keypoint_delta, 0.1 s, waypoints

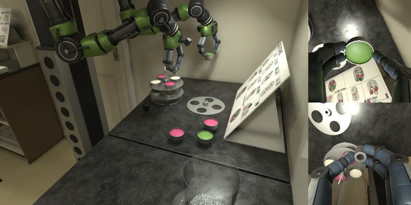R 64 285 811, 3 100 2, -66 4 -75, 10, tips 0 -15 145, 12 14 146, -12 11 146. L 265 303 1062, 4 100 -7, 92 -1 40, 45, tips 0 31 145, 12 -31 146, -12 -31 146. Base. Camera 1353, -4 48 88, 100 7 0

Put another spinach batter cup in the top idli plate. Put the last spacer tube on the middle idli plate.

R486495546491499495507499508t500511496i500491497m500491497 L465501515487500492512499505t500489497i500509498m500509498 B500500500
